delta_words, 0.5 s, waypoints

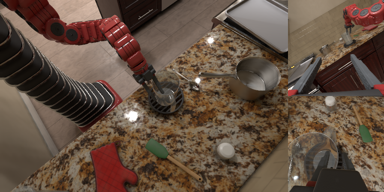R -9 638 309, 42 81 -42, -77 7 -63, 34. L -172 555 956, 49 7 -87, -81 41 -42, 80. Camera 1680, -10 90 43, 99 11 0

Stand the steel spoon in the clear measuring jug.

R left 20 up 57 away 27 tipaway 0 L away 1
